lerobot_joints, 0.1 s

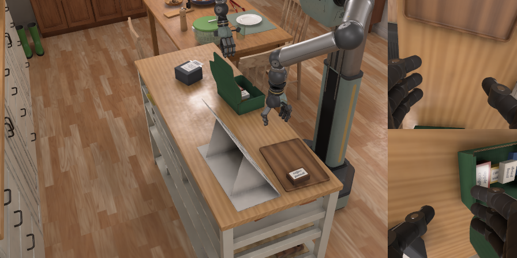R joints 93 63 -114 112 -51 6 46, 476 -241 171, 6 38 -92, -4 93 38, 44, tips 0 -31 145, 23 30 147, 0 30 147, -23 30 147. L joints 92 51 -119 101 -63 -4 -38, 489 315 111, -1 0 -100, 100 7 -1, 73, tips 0 46 145, 23 -45 146, 0 -45 147, -23 -45 146. Torso joints 926. Base. Camera 1268 1581 1259, -23 -74 -63, -93 35 -7
{"right_j1.pos": 93.4, "right_j2.pos": 63.3, "right_j3.pos": -113.8, "right_j4.pos": 112.0, "right_j5.pos": -51.2, "right_j6.pos": 6.2, "right_j7.pos": 45.6, "right_grip.pos": 35, "right_thumb_x.pos": 0.0, "right_thumb_y.pos": -31.4, "right_thumb_z.pos": 144.9, "right_index_x.pos": 23.0, "right_index_y.pos": 30.4, "right_index_z.pos": 146.8, "right_middle_x.pos": 0.0, "right_middle_y.pos": 30.3, "right_middle_z.pos": 146.7, "right_ring_x.pos": -23.0, "right_ring_y.pos": 30.4, "right_ring_z.pos": 146.7, "left_j1.pos": 92.2, "left_j2.pos": 51.5, "left_j3.pos": -119.2, "left_j4.pos": 101.3, "left_j5.pos": -62.7, "left_j6.pos": -3.6, "left_j7.pos": -37.6, "left_grip.pos": 58, "left_thumb_x.pos": 0.0, "left_thumb_y.pos": 46.3, "left_thumb_z.pos": 145.0, "left_index_x.pos": 23.0, "left_index_y.pos": -44.8, "left_index_z.pos": 146.5, "left_middle_x.pos": 0.0, "left_middle_y.pos": -44.9, "left_middle_z.pos": 146.6, "left_ring_x.pos": -23.0, "left_ring_y.pos": -44.7, "left_ring_z.pos": 146.4, "t1.pos": 925.8, "forward.pos": 0.0, "left.pos": 0.0, "turn_left.pos": 0.0}

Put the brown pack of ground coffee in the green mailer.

{"right_j1.pos": 93.2, "right_j2.pos": 63.2, "right_j3.pos": -113.9, "right_j4.pos": 111.9, "right_j5.pos": -51.0, "right_j6.pos": 6.1, "right_j7.pos": 45.5, "right_grip.pos": 35, "right_thumb_x.pos": 0.0, "right_thumb_y.pos": -30.9, "right_thumb_z.pos": 145.2, "right_index_x.pos": 23.0, "right_index_y.pos": 30.2, "right_index_z.pos": 146.8, "right_middle_x.pos": 0.0, "right_middle_y.pos": 30.3, "right_middle_z.pos": 146.7, "right_ring_x.pos": -23.0, "right_ring_y.pos": 30.2, "right_ring_z.pos": 146.7, "left_j1.pos": 92.7, "left_j2.pos": 56.1, "left_j3.pos": -121.4, "left_j4.pos": 95.2, "left_j5.pos": -61.2, "left_j6.pos": -0.9, "left_j7.pos": -48.0, "left_grip.pos": 59, "left_thumb_x.pos": 0.0, "left_thumb_y.pos": 47.6, "left_thumb_z.pos": 144.9, "left_index_x.pos": 23.0, "left_index_y.pos": -45.2, "left_index_z.pos": 146.5, "left_middle_x.pos": 0.0, "left_middle_y.pos": -45.6, "left_middle_z.pos": 146.5, "left_ring_x.pos": -23.0, "left_ring_y.pos": -45.1, "left_ring_z.pos": 146.4, "t1.pos": 926.6, "forward.pos": -0.1, "left.pos": 0.1, "turn_left.pos": 0.0}
